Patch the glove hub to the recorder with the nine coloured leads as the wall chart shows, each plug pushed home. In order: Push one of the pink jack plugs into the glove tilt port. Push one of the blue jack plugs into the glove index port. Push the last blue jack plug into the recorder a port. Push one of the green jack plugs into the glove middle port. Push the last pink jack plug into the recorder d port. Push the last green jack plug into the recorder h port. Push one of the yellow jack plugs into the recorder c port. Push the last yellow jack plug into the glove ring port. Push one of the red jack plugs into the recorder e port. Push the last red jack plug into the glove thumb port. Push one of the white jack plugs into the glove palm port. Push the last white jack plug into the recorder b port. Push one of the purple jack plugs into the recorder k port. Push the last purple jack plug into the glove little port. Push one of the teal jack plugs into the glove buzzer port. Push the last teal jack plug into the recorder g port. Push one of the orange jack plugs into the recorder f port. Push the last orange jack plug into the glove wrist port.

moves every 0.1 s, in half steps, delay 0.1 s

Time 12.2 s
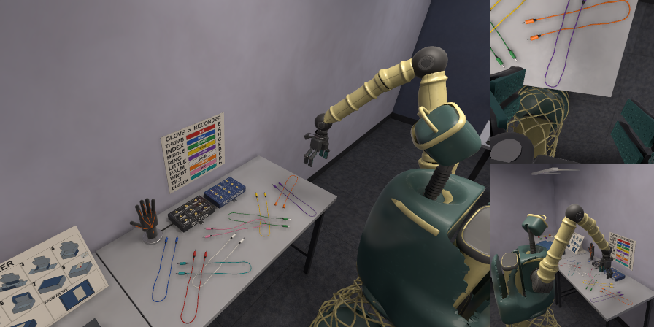C535 R600711566499600500578500563112e673569522

hold
B500500502
B500500506
B500500512
B500500519
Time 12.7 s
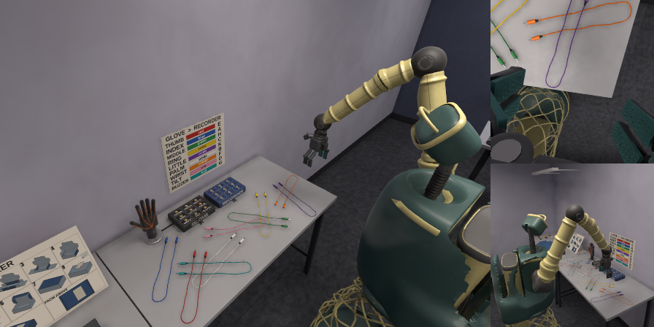C535 R597711564499600500577500564112e671569522

B500500525
R497500499 B500500531
B500500537
B500500542
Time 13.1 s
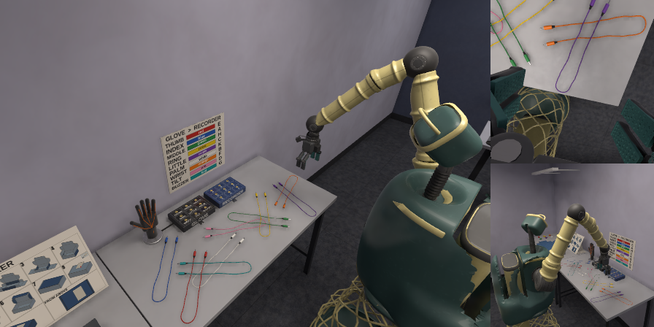C535 R581711555499600500569500572112e661569522

R499500498 B500500548
B500500553
B500500558
R499498498 B500500562
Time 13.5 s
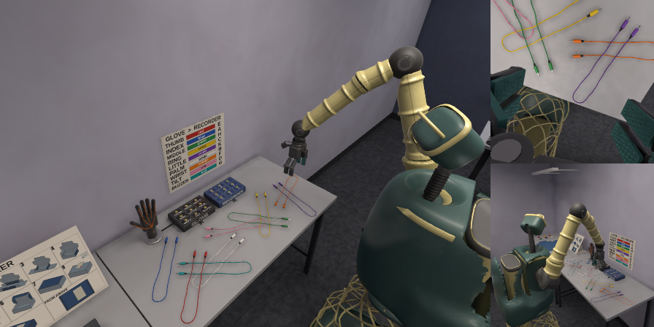C535 R563711541499600500558500582112e645569520

B500500566
R499500498 B500500570
B500500573
B500500575
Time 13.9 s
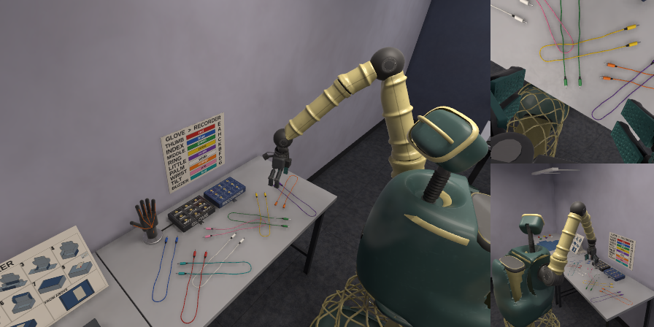C535 R540711516499600500539500592112e625569513

R499498498 B500500578
B500500580
B500500581
B500500583
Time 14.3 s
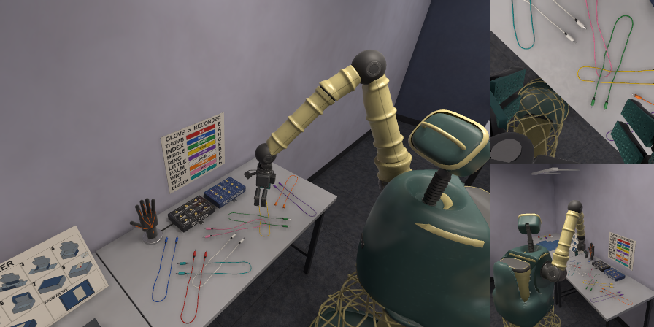C535 R521711482499600500516500599112e604569499

B500500584
B500500584
B500500583
R502500499 B500500583
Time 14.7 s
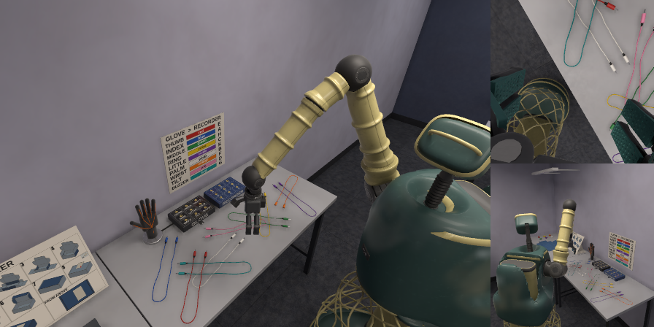C535 R510711442500600500489500599112e586569480

B500500580
B500500578
B500500576
B500500574
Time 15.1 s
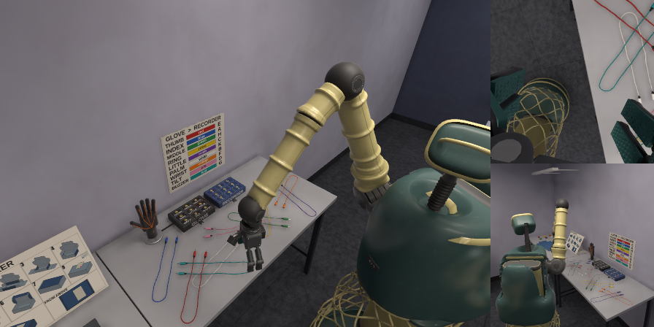C535 R510711403500600500466500594112e575569459

B500500571
B500500567
B500500563
B500500558
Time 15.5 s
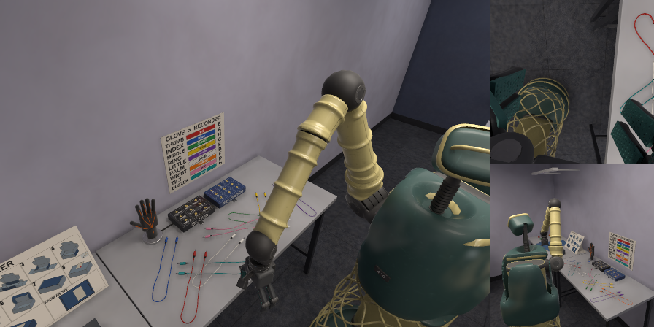C535 R518711371500600500447500585112e569569438

B500500553
R501500502 B500500550
B500500544
B500500538
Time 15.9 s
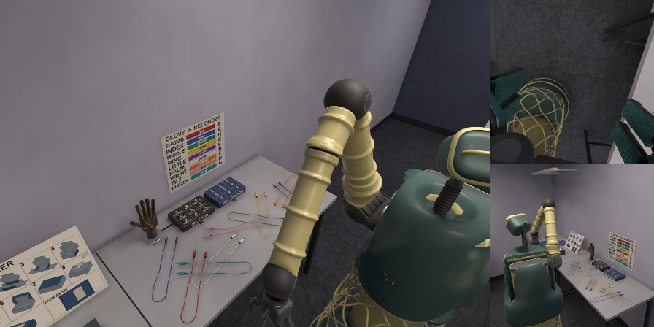C535 R527711348500600500434500575112e568569423

R498498501 B500500532
R499498503 B500500527
B500500521
B500500514
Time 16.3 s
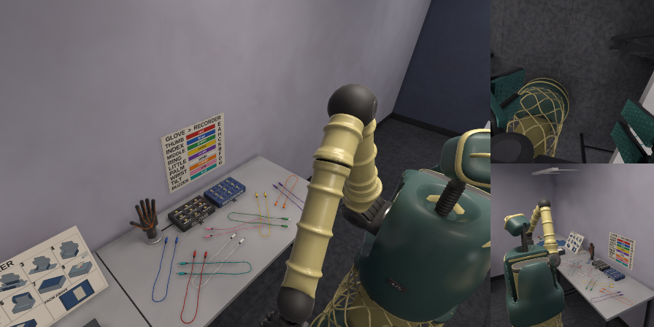C535 R534711337500600500428500570112e568569415

R499500503 B500500508
B501500502
R500500500 B507500500
B516500499
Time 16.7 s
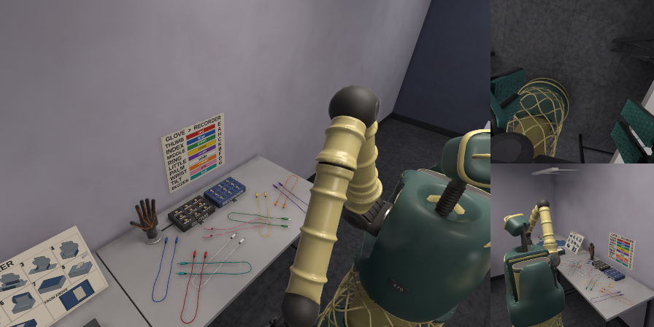C535 R534710335500600499427500569112e567569412

B526500499
B535500499
B542500498
B549500498
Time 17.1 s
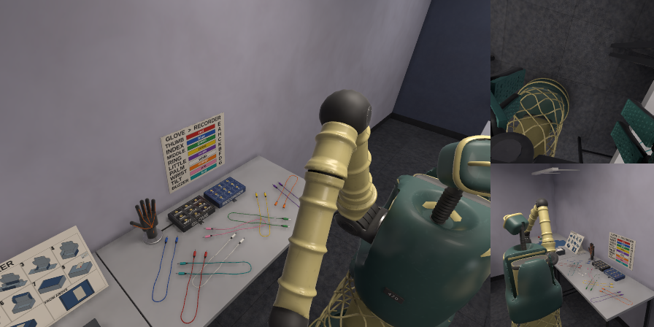C535 R524711324500600499427500569112e557569402

B556500499
B561500499
B564500498
B566500498
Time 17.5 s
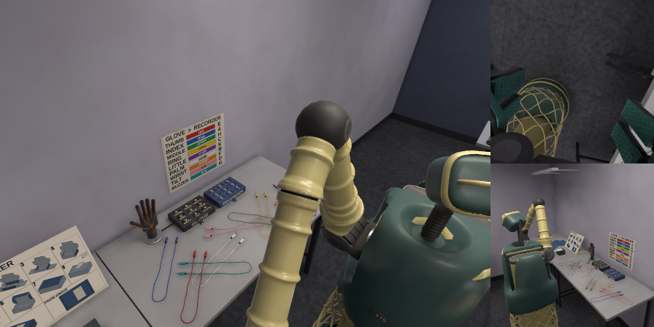C535 R505711305500600499428500569112e538569383

B566500498
B565500498
B563500499
B558500499
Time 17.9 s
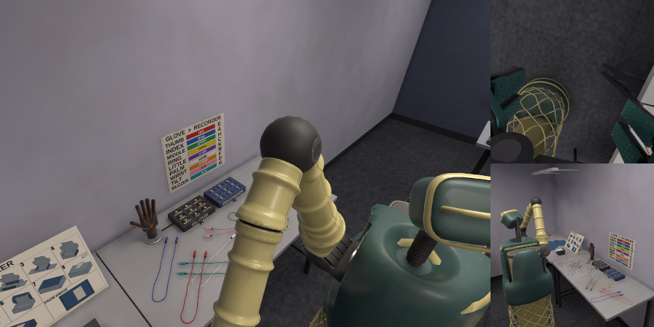C535 R484711285500600499428500569112e518569363

B553500498
B547500499
B540500499
B531500499
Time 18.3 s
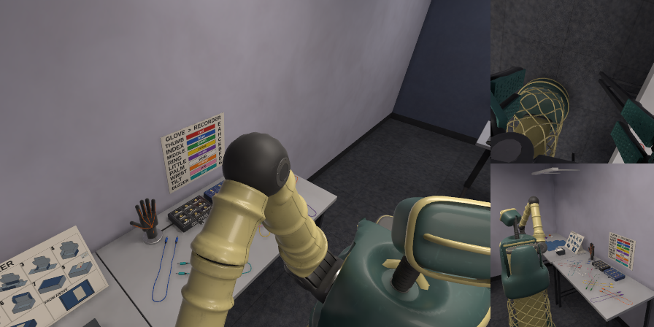C535 R469711271500600500428500570112e504569349

B521500500
B511500500
B504500499
B500500495
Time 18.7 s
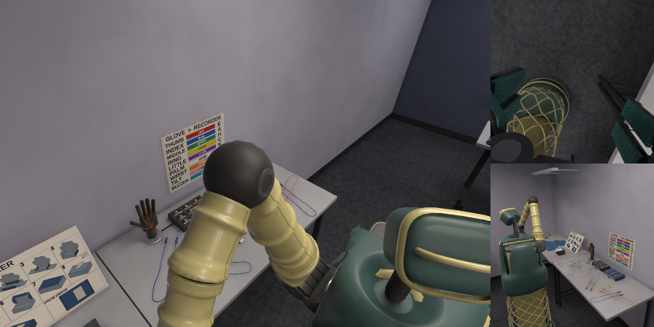C535 R465711267500600500428500570112e499569345

B499500488
B499500481
B500500475
R501498502 B500500469
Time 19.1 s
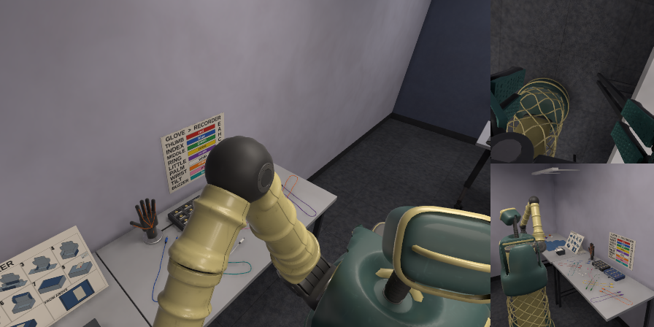C535 R461711274500600499432500574112e499569350

B499500463
R501500502 B499500456
B500500450
R499500503 B500500445
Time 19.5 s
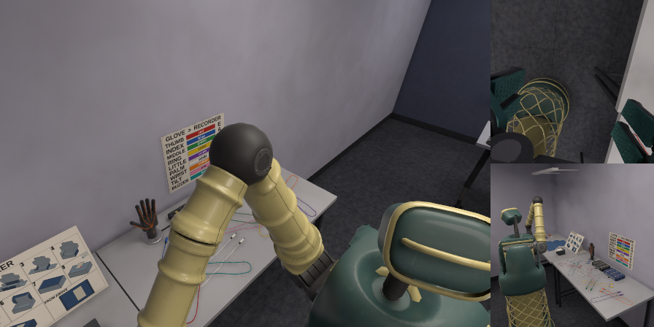C535 R451711297500600499444500583112e500569364

B500500442
B500500437
B500500432
B500500428
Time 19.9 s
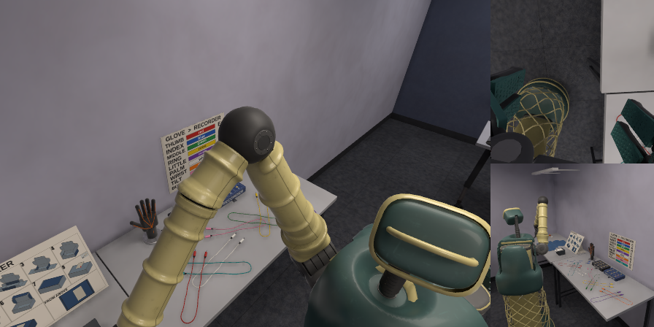C535 R443711324500600500460500592112e504569383

B500500426
B500500423
B500500421
B500500419
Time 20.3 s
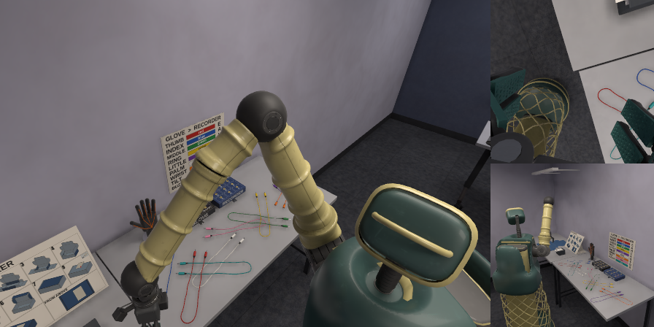C535 R441711362500600500483500598112e514569405

B500500418
B500500418
R500498500 B500500417
B500500417
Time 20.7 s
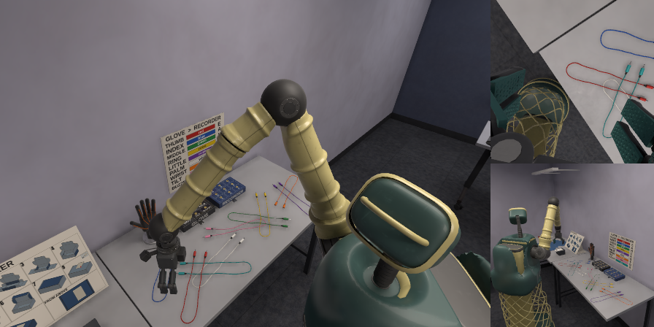C535 R449711402499600500508500600112e530569425

B500500419
B500500421
R501500497 B500500422
B500500426
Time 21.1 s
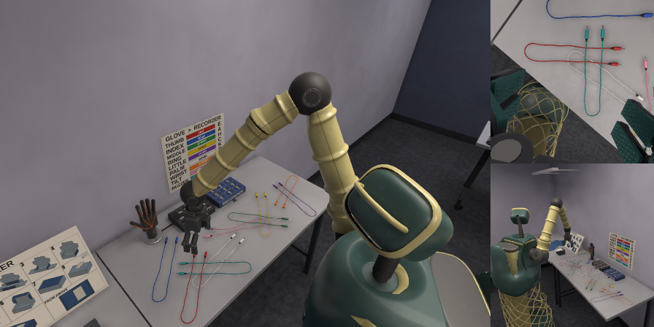C535 R466711437499600500532500595112e550569440

B500500428
B500500432
B500500437
B500500441
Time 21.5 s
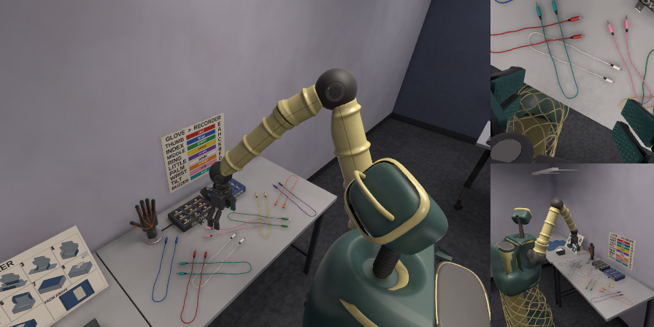C535 R489711466499600500554500584112e570569448

B500500446
B500500450
R497500499 B500500455
B500500462
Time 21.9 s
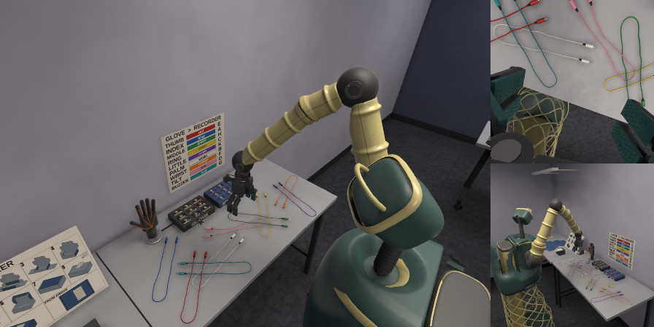C535 R505711480499600500564500577112e585569451

B500500468
R498500496 B500500474
B500500481
B500500488
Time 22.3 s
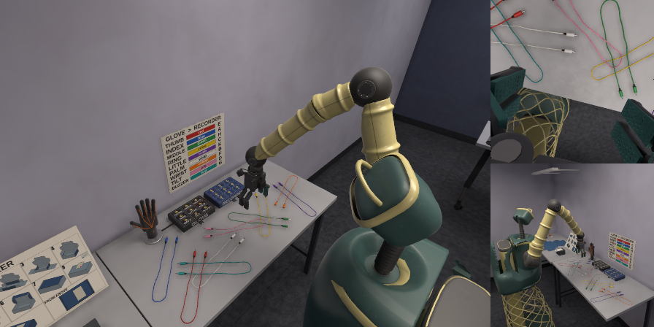C535 R516711487499600500570500571112e593569452

R497498499 B500500494
hold
R497500499
hold
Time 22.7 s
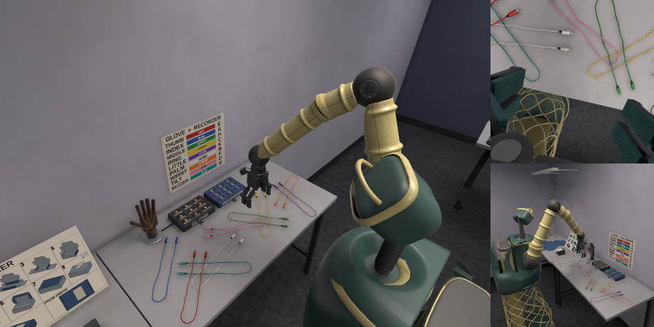C535 R517711488499600500571500570112e594569452

hold
hold
R499500498
R498502496498502501500
R496508491494504502500
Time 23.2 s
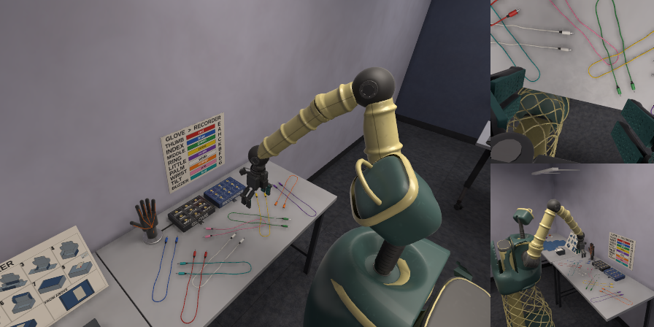C535 R517711487499600500572501570112e594569452

R492512486491504504500e498508516
R491516482486506503500e495510519
R488518477484508504500e498514527
R484520472481512506500e498516533
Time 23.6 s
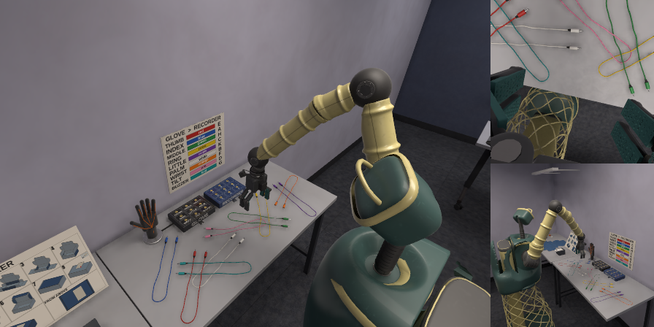C535 R515714483496599490575509566112e593571457

R483522468477514507500e498518538
R479526465475514508500e499522544
R474526463473518509500e501528549
R471524462470520510500e502530553
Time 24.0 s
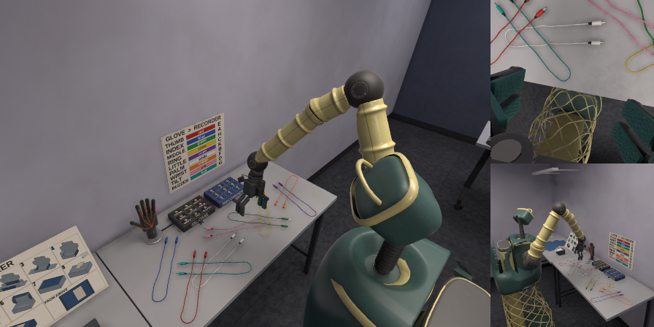C535 R509720475487595471582527551112e592576465

R470522463468522511500e501534556
R466520464468524511500e503538559
R465520467466526512500e504542561
R462518470465530510500e504546563
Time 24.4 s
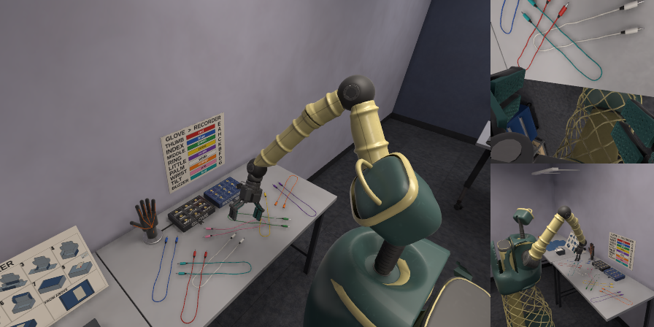C535 R503724468475585454586541530112e592584477

R460516476465532510500e505548565
R460514482463532511500e508552566
R461514490463534509500e510556565
R461516499464536508500e511558563
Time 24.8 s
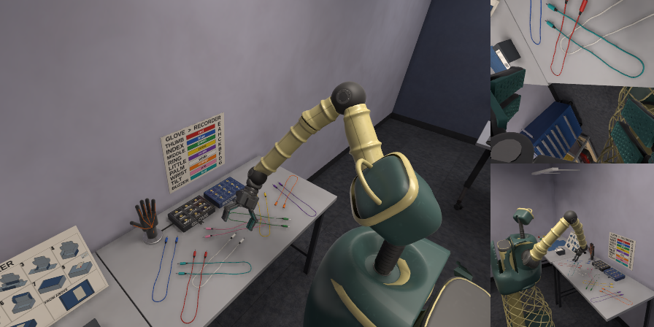C535 R494728463457569441586550496112e592594490

R461516505466538506500e512560562
R463516511467538505500e516562560
R467518520467538505500e517562556
R472524527468540502500e518562553
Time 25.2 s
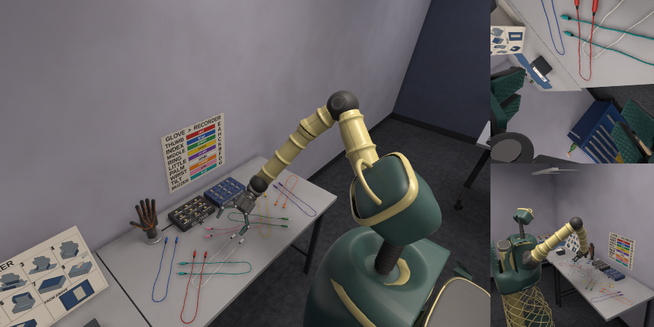C535 R486732466439552440579547459112e594607502

R475526530470540500500e519562551
R479528533471538499500e520560548
R485532537473536498500e520560544
R490536539474536495500e520558539
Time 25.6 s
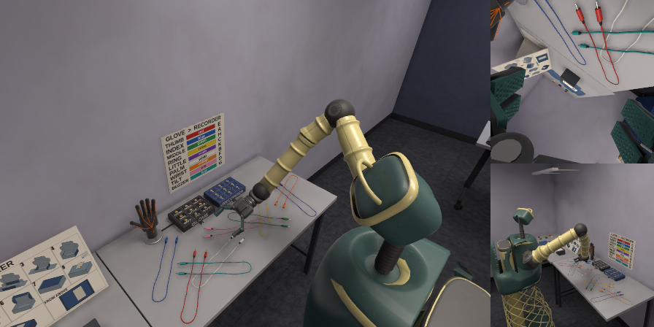C535 R481739474422540451561531427112e597620512

R492536538476534495500e519554535
R496536536479532496500e519550531
R501536534481528495500
R504536531482526494500
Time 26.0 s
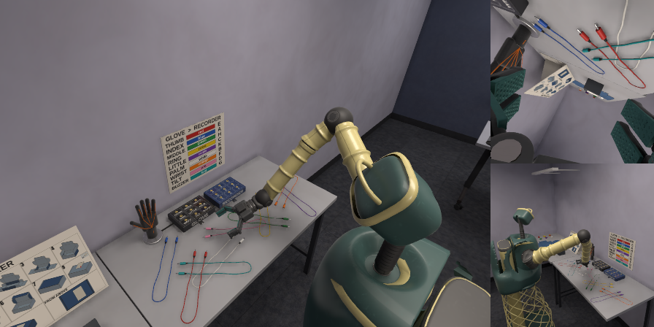C535 R480746481415537462546517413112e600630518

R504532531484524493500
R506530526487520495500
R506526519490516496500e512528514
R504522516490514496500e512526513
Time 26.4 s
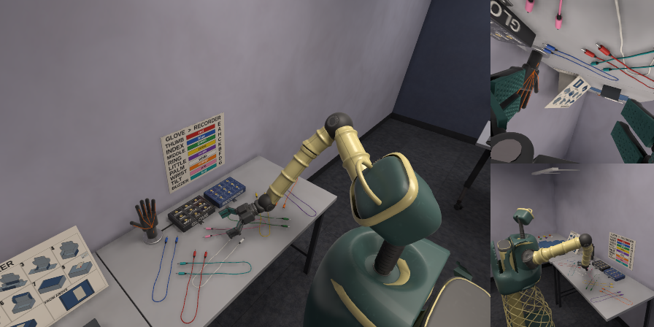C535 R481753488411537473531504405112e603637522

R505518513492512497500e508518508
R506514508495508498500e504510505
R502506504e503504503
R501502502499502498500e503500501
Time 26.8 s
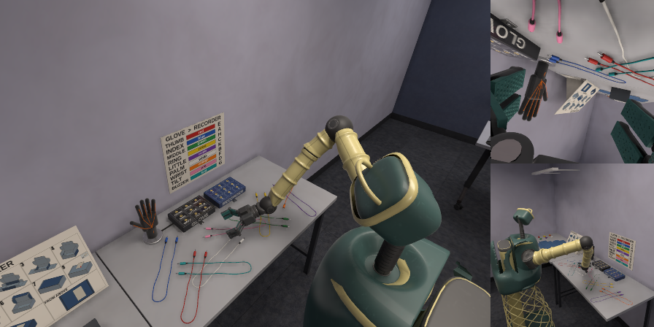C535 R482756489410537475526500404112e604640523

R500500500
hold
hold
R497500499502500499460
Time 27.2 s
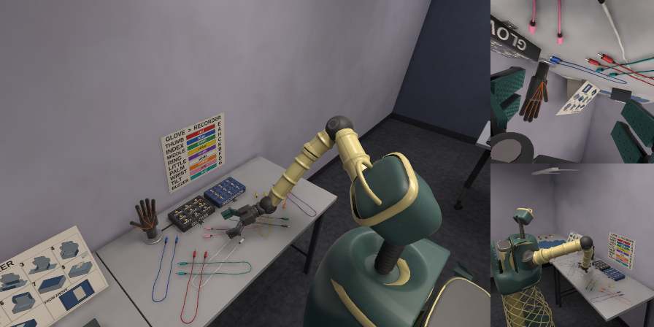C535 R482756490410538476526500403112e605640523

R492502501503500501460
R476512504501500502460
R460524503500500500460
R458540504500500500478
